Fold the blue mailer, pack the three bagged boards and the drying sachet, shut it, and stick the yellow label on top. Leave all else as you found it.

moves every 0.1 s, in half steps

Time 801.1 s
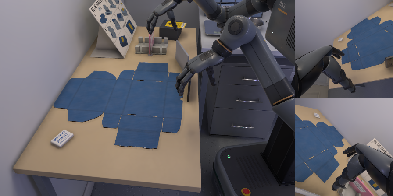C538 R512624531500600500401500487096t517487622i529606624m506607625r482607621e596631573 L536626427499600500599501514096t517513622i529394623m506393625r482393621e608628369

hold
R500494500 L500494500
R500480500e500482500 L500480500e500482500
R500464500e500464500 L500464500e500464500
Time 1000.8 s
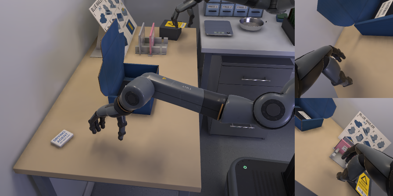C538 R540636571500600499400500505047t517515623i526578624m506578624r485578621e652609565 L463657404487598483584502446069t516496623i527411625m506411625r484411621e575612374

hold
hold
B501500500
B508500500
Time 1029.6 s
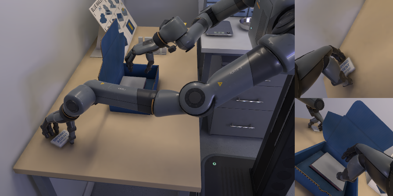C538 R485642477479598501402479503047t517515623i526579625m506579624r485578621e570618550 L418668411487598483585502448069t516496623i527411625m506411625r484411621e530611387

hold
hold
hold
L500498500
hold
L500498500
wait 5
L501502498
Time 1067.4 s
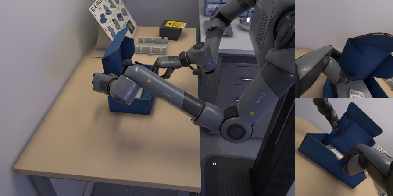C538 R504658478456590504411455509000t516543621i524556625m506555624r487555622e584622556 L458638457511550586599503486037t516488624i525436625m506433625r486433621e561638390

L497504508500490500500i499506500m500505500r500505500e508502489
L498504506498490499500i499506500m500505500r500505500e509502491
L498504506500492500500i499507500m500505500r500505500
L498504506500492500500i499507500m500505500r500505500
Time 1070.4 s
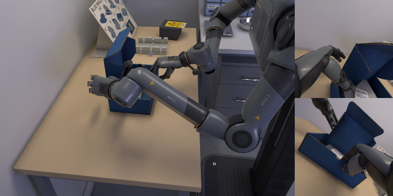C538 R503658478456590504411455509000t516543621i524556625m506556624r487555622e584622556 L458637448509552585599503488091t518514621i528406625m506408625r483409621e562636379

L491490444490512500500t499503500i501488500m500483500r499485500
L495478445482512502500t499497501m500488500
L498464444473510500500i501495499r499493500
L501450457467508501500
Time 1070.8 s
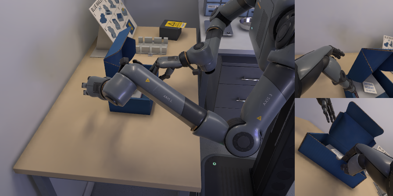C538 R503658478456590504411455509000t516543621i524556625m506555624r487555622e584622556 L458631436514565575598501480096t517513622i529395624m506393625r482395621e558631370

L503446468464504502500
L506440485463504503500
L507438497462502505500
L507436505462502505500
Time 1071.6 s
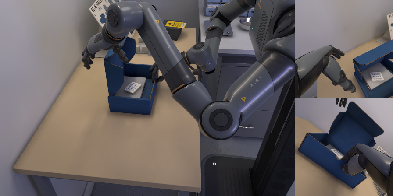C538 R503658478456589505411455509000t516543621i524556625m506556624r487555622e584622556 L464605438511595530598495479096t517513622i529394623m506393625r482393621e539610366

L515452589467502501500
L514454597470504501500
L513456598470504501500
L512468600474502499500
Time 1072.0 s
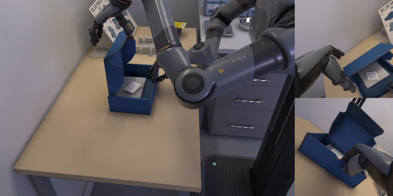C538 R503658478456590504411455509000t516543621i524556625m506556624r487555622e584622556 L467595456511599510597491478096t517513622i529394623m506393625r482393621e524597381

L512484600481502499500
L509506600487502498500
L507522601492500497500
L504524584497500498500
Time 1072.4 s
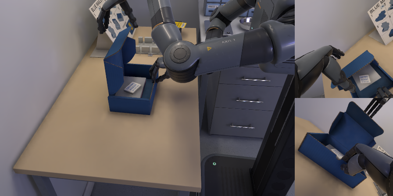C538 R503658478456590504411455509000t516543621i524556625m506556624r487555622e584622556 L471596480513599498597486479096t517513622i529394623m506393625r482393621e519589400

L503520561498502499500
L498512533
L496506512500500500500
hold
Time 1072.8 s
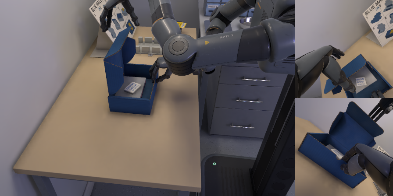C538 R503658478456590504411455509000t516543621i524556625m506556624r487555622e584622556 L472597486514599496597486479096t517513622i529394623m506393625r482393621e519588407

hold
hold
hold
L496516499501500498500
L497532498
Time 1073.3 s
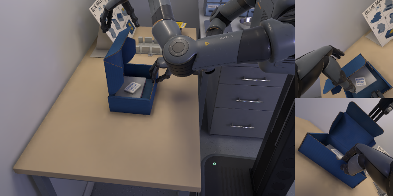C538 R503658478456590504411455509000t516543621i524556625m506556624r487555622e584622556 L472599486514599497597486479096t517513622i529394623m506393625r482393621e519589406

L498550499500500497500
L503558500499500494500
L515548496497500490500
L529530494496500485500
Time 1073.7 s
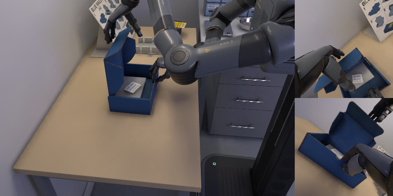C538 R503658478456590504411455509000t516543621i524556625m506556624r487555622e584622556 L475609485519598496596481479096t517513622i529394623m506393625r482393621e521594405

L541516495495500479500e500500493
L547508492494500474500e494482488
L549508491495500477500e491476481
L546514491497500480500e491476474
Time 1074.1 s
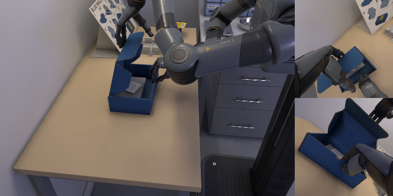C538 R503658478456590504411455509000t516543621i524556625m506556624r487555622e584622556 L487611483534594493591465480096t517513622i529393623m506392624r482393621e520592402

L536518494498500486500e493478473
L523516495m500501500e494482481
L506508499499500494500i500502501e495482489
L490502503497500493500e494476501
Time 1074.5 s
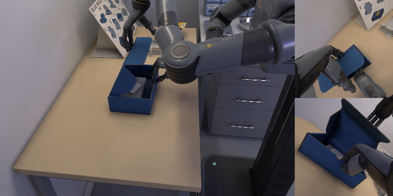C538 R503658478456590504411455509000t516543621i524556625m506556624r487555622e584622556 L491613483539592492589460480096t517513622i529393623m506393624r482393621e519588398

L480496503499500492500e494474505
L480496503499500492500m500501500e495478507
L483496503499500494500e495478507
L487498501e496480502
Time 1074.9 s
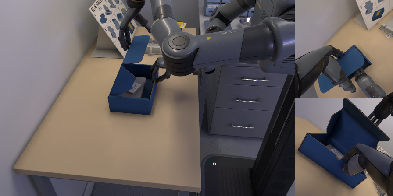C538 R503658478456590504411455509000t516543621i524556625m506556624r487555622e584622556 L489611483543590490588456481096t517513622i529394623m506393624r482393621e518582399

L493500500500500497500e498488499
L494502501
Lm500499500
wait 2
R497520500t502514494i499489496m500495498r500496499
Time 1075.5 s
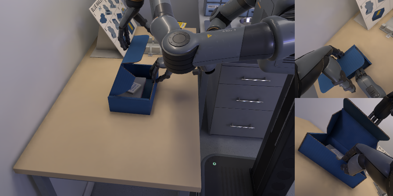C538 R503658478456590504411455509000t516543621i524556625m506556624r487555622e584622556 L488611483544589490587455481096t517513622i529394623m506392624r482393621e517581399

R497514500t501500500i500499500m500499500r500499500 Lm500501500
R499504504t500499500i500501500m500501500r500501500
R501490508500500503500t500498500i500501500m500501500r500501499
R506468519501500506500t500498500i500501499m500502499r500502499e506482522 Li500502500
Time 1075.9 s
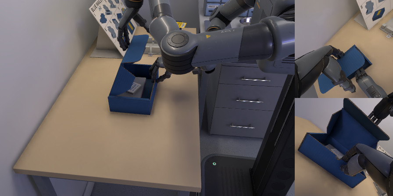C538 R504657479456590505411456509001t516540622i524558626m506557625r487557622e585621557 L488611483544589490587455481096t517513622i529394623m506393624r482393621e517581399

R513448534501498508500t500498499i500502499m500503499r500503500e513468537
R519452548501490506500t500491501i501509499m500508500r499511499e531446557 L503500500
R522466558500480497500t500490502i501508500r499508499 Li500502501
R523478564500472490500i500505500 Li500503501
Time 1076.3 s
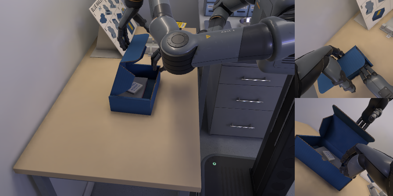C538 R507647489454589501411454502015t516532623i525565625m506564624r486565621e591610569 L488611483544589490587455481096t517513622i529395623m506393624r482393621e517581399

R523486564502466487500 Li500502501
R517490562502464487500 Li500501500
R504492560502464487500t501499500 Li500499500
R481496558503464490500
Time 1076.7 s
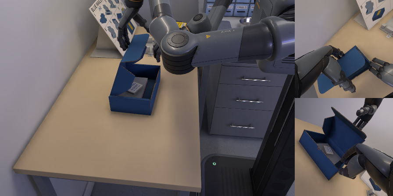C538 R511645501462592493410462481020t516529624i525566625m506566624r486566621e603585580 L488611483544589490587455481096t517513622i529395624m506393624r482393621e517581399

R460498555503464490500 Li500501500
R450502553503464490500 Li500503500
R448500552504466491500
R457498543505470493500 Li500504501
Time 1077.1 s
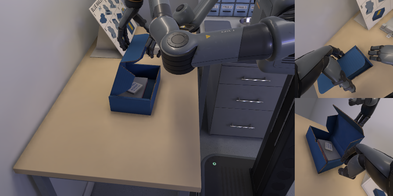C538 R503645512473595487415470456021t517529623i525566625m506566624r486566621e600572581 L488611483544589490587455481096t517513622i529395623m506393624r482393621e517581399

R467498533503476495500 Li499507502
R471500526501480496500 Li499508503
R463500525501478496500 Li499508503
R451502524503474495500e419454472 Li499507502
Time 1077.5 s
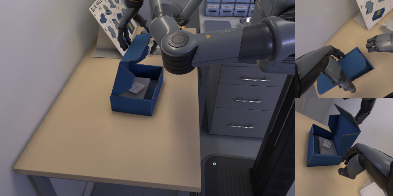C538 R494645520480596483426473439021t517528623i525566625m506566624r486566621e589561578 L488611483544589490587455481096t517513622i528401626m506393624r482393621e517581399

R440502518506470495500 Li500503500
R430508504506466495500
R419504493505464496500 Li500499499
R415504488505464496500 Li500501501
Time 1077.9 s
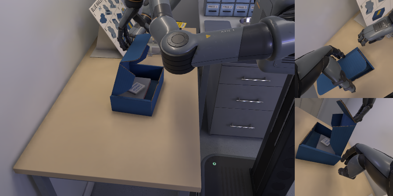C538 R481646522486598483440478423021t517528623i525566625m506566624r486566621e568557569 L488611483544589490587455481096t517513622i528404626m506393624r482393621e517581399

R416506484505466496500
R425510471504470498500 Li500503501
R439518454504476498500e433550432 Li500500499
R454526430503484500500e447550440 Li500498499
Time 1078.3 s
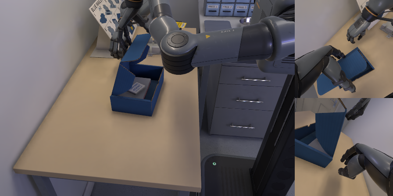C538 R465647516493598483460482410021t517528623i525566625m506566624r486566621e550565553 L488611483544589490587455481096t517513622i528404626m506393624r482393621e517581399

R467536415502492501500 Li500497499
R477538415500496503500 Li500500501
R486538423500496503500
R499532443 Li500501500
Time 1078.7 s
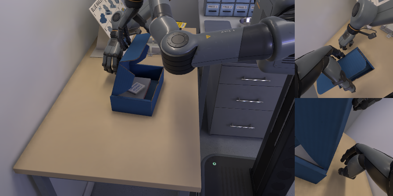C538 R458656497495598484467483407021t517528623i525566625m506566624r486566621e542574541 L488611483544589490587455481096t517513622i528401626m506393624r482393621e517581399

R511524464 Li500499499
R514512483 Li500497498
R513502495 Li501494497
Li501492497
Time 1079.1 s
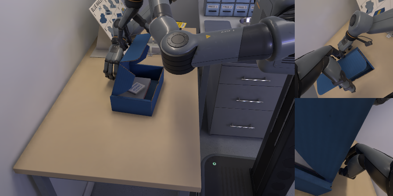C538 R460659492494598484467483407021t517528623i525566625m506566624r486566621e542575541 L488611483544589490587455481096t517513622i528402626m506393624r482393621e517581399

Li501491497
R500500500 Li501491496
Li501492497
hold
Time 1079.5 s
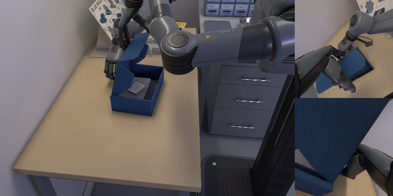C538 R460659492494598484467483407021t517528623i525566625m506566624r486566621e543575542 L488611483544589490587455481096t517513622i529395624m506393624r482393621e517581399

Lt499490502i500498499m500503500r500503500
L506506499500502500500t499485502i500501500m500509500r501508500
L510512497500506500500t500483501m500501500r501511500
L515520496500508500500t500487500r501511500
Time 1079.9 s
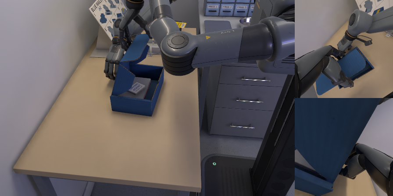C538 R460659492494598484467483407021t517528623i525566625m506566624r486566621e543575542 L489613483544589489587455479084t517499624i529398625m506398624r483401621e518582398

L518526496500508500500t500488500r501511500
L515530496500508500500t500497500i500501500m500504500r500500499
L510530497500506503500t500492500i500504501m500510500r500501500
L503532500502502504500i500506500m500510500r500501500
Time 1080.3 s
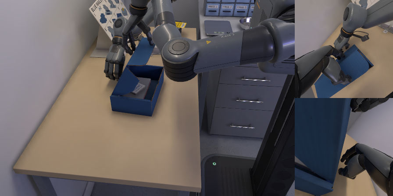C538 R460659492494598484467483407021t517528623i525566625m506566624r486566621e543575542 L491618482542590487586456474072t517489624i528402626m506400624r483407621e518585396

L499530502503500507500r500501500
L497526500503500512500t500496500r500501500
L498520499506500519500t501495499i500501499m500502500r500501500
L501516498508500523500t501495500i500502500
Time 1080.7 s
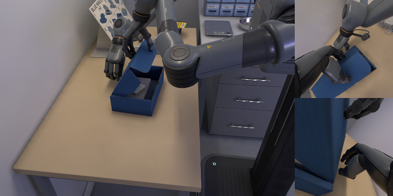C538 R460659492494598484467483407021t517528623i525566625m506566624r486566621e543575542 L491624482533594490590466473064t517486623i528406625m506406624r483409621e519588393

L501516498507500525500i500502500m500502500
L501514498507500525500t500496500i500503500m500502500r500501500
L500512500506500522500t500496500i500502500
L499510502506500522500m500502500r500501500
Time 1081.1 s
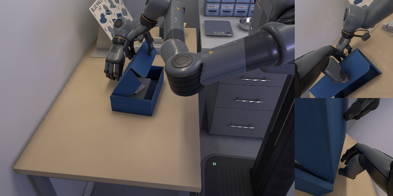C538 R460659492494598484467483407021t517528623i525566625m506566624r486566621e543575542 L491626482516599495594483471059t517484623i528409625m506408624r484410621e521591388

L497510500506498522500t500496500m500501500r500501500
hold
Lr500501500
L499500502500500500500
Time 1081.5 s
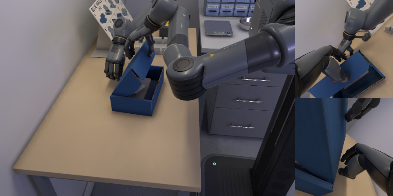C538 R460659492494598484467483407021t517528623i525566625m506566624r486566621e543575542 L491627483507600498595493471058t516483623i528409625m506409624r484411621e521592386

Lr500501500
Lt501496499i500502500m500502500
Lr500501500
Lt501496500
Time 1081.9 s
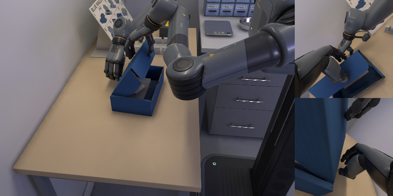C538 R460659492494598484467483407021t517528623i525566625m506566624r486566621e543575542 L491627483507600498595493471055t516482623i527411625m506410624r484412621e521592386

L497502500r500501500
L497504500
Lr500501500
L498506499501500506500
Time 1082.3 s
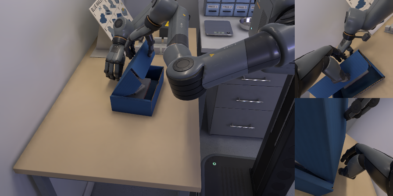C538 R460659492494598484467483407021t517528623i525566625m506566624r486566621e543575542 L491627483507600498595493471054t516481623i527411625m506411624r484412621e521592386

L498508499503500512500r500501500
L496510499504498518500
L496510499506498519500r500501500
L494510501506500519500
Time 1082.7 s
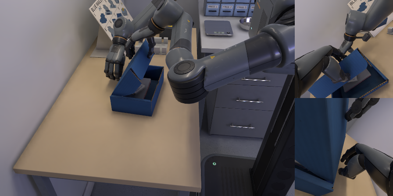C538 R460659492494598484467483407021t517528623i525566625m506566624r486566621e543575542 L490628483496600501596504471054t517481623i527411625m506411624r484413621e522594384

L494508501504500518500t500496499i500502500m500501500r500501500
L494506501504500515500
L494506501503500512500i500501500m500501500r500501500
L497506500504500508500
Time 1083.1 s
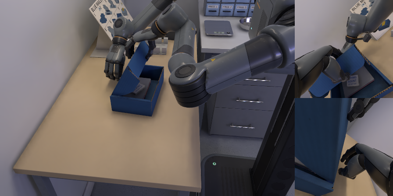C538 R460659492494598484467483407021t517528623i525566625m506566624r486566621e543575542 L489629483485599504594515471050t516479623i527412625m506412624r484414621e523595382

Lt501497500i500501500m500502500r500501500
hold
Li500502500r500501500
hold
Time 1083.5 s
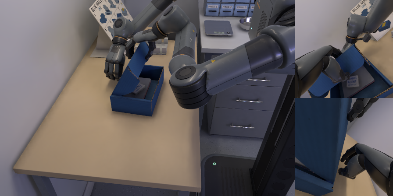C538 R460659492494598484467483407021t517528623i525566625m506566624r486566621e543575542 L489629483484599506594517471049t517478623i527412625m506413624r484415621e524596382

L498504499500498503500i500502500m500501500
R504500501500502500500 L505510496501498508500r500501500
R512500501500506500500 L513518495503500517500t500497500
R518500503500508500500 L521526491507500525500i500502500m500501500
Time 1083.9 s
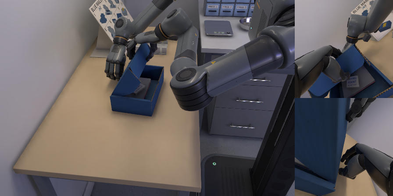C538 R461659492494598484466483408021t517528623i525566625m506566624r486566621e543574544 L490630483480598506593521472048t517478623i527413625m506413624r484416621e525598381

R520500502500508500500 L527534490509498531500r500501500e517526483
R516500502500508500500 L526540491509498531500i500503500m500502500e517526487
R510500500 L523538492509500529500
L519536494506500522500t500497500
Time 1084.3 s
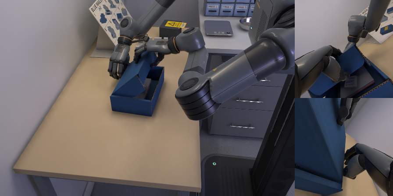C538 R465659493493598484461483410020t516529623i525566625m506566624r486566621e546571548 L496637481457589513585545474047t516477623i527413625m506414624r484416621e528603378

Rt501499500 L513532495503500512500
R503502500 L511524495497500493500
L507516497494500478500
L504512498491498469500t501495499
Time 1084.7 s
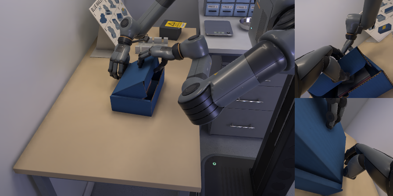C538 R465659492493598484461483410021t516529623i525566625m506566624r486566621e546571548 L499641480458590513586544474048t516478623i527414625m506414624r484416621e530606377

Rt502499501 L504512498488498465500e491488506
L501512498488500465500r500501500e488484506
L498512499488500465500
L498512499490500463500t500494499i500501500
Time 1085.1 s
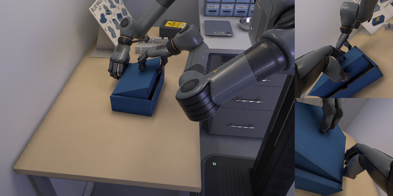C538 R465659493493598484461483410021t516528624i525566625m506566624r486566621e546571548 L501643480478597506593522472049t517479623i527414625m506414624r484417621e528603379

L497514500490498463500t500493499r500501500
Rt503499500 L494514501490498463500i500502500
L494516501488500465500t501488498i500503500m500504500r500501500
L494516501491500471500t501486498i500504500r500501500
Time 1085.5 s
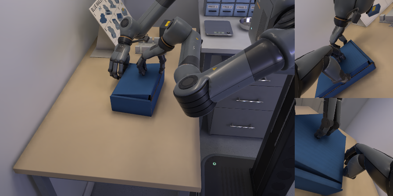C538 R465659493493598484461483410022t517528624i525566625m506566624r486566621e546571548 L502646480507600498596493471049t516480623i527415625m506414624r484418621e527602382

R503502500500502500500 L494512501495500479500t501497499i500501500m500502500
Rt501500500 L498510499497500488500t500513501i500505500m500505501r500502500
L501506498e498494503
Li500505500
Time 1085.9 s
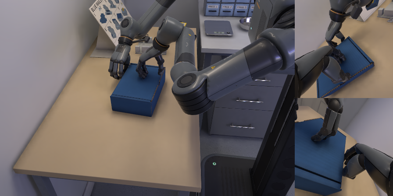C538 R465659493493598484460483410022t518527624i525566625m506566624r486566621e546571548 L501648480516599495594483471047t517483623i527420625m506420625r484419621e526602383

Rt500501499 Lt500503500i500503500m500501500r500501500
hold
R499496504t500498500i500502500m500502500r500502500 L501494498t500495500i499505500m500505500r500505500
R495486514t499497500 L504482498
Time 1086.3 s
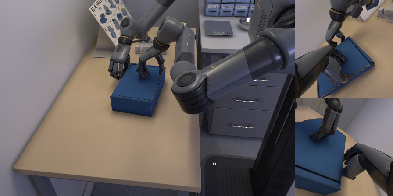C538 R465659493493598484460483410022t518528623i525566625m506566624r486566621e546571548 L501648480516599495594483472046t517485623i526423625m506422625r485421621e526601383

R497474528499506502500m500502500 L500472490502506501500i500505500m500505500r500505500
R512464545495514504500r500501500 L492468477504514505500t500496500i500505500m500506500r500505500
R528460557491524506500 L486470465506522509500i500505500m500506500r500505500
R543458563487530508500 L480478456509530511500t500497500i500505500m500506500r500505500
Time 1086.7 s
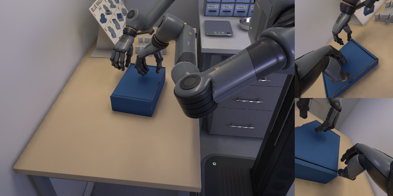C538 R467652502488598482452478415026t517525623i525568625m506568624r486568621e553567557 L500642475512599496592487462034t517480623i526430625m506430625r485428621e527598376

R549458565486532510500 L475484450511534513500t500496500i500505500m500506500r500505500
R552460564487534511500 L472486446511534513500t500496500i499505500m500506500r500505500
R552464562487536511500 L471486445511534513500t500496500i499505500m500506500r500505500
R551468559487534511500 L471486445509534511500t500496500i499506500m500506500r500505500
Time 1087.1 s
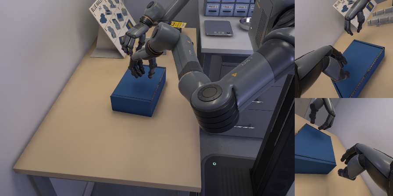C538 R479643517474594477432465436026t517525623i525568625m506568624r486568621e577567574 L492638462501600503577501437021t517475623i525437625m506438625r486435621e534594359

R550478551490530510500 L473486451509530511500t500496500i499506500m500506500r500505500e533458440
R540490536493524510500 L480488463509524509500t500496500i499506500m500506500r500505500e526464457
R533496526494520508500 L485492470505520506500t500496500i499506500m500506500r500505500
R531498522495520507500 L484494471504518505500t500495500i499506499m500506499r500505500
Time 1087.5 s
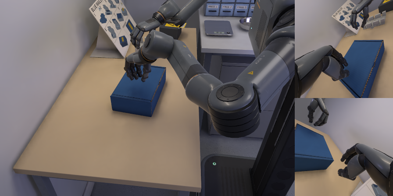C538 R488640525464590478424457450026t517525623i525568625m506568624r486568621e597575580 L488636455496600508564509424009t517470624i524444625m506445625r486441621e540586349

R532500521497520508500 L482494470507518505500t500495500i499506499r500505500
R535498523497522508500 L482492470507520505500t500495500r500505500
R537498527496524509500 L482492470505520506500t500495500i500502500m500501500r500505500
R542498530496526512500 L478490472503524507500t500495500
